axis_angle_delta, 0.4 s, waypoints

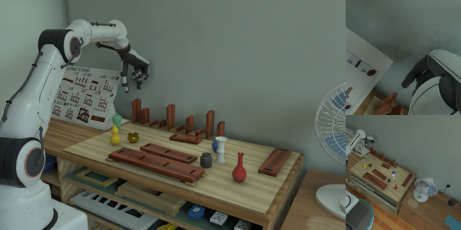R 817 241 195, 0 0 -100, 100 0 0, 43, tips 22 22 176, 22 111 178, 9 61 105, -14 57 93, -30 56 84. Base. Camera -319 -694 475, 82 51 -28, 53 -85 0

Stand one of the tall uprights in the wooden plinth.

position: 1.7 -0.1 -2.4; rotation: 0.11 -0.99 -0.12 0.6; gripper: 4.5; thumb: 0.0 -0.1 0.0; index: 0.0 0.1 0.0; middle: 0.0 0.0 0.0; ring: 0.0 0.0 0.0; little: 0.0 0.0 0.1
base: 0.1 0.0 0.1
